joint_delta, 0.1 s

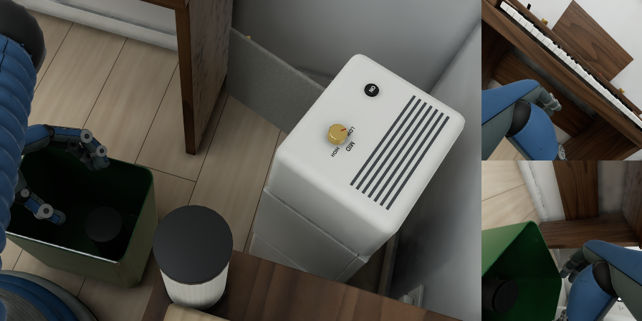R joints 80 -18 36 88 70 97 -67, 456 -91 387, -12 -73 -67, 99 -17 0, 109, tips 26 8 198, 37 142 200, 7 143 199, -22 143 193. L joints 105 22 2 122 -44 80 61, 600 180 613, 36 -87 -33, -92 -39 5, 154, tips 26 17 196, 37 -167 198, 7 -168 200, -22 -169 194. Torso joints 20. Camera 131 -488 1441, 42 7 -90, 29 -96 6

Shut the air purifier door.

R560516534566524516505492t500505500i500493500m500494500r500494500 Li500500500m500500500
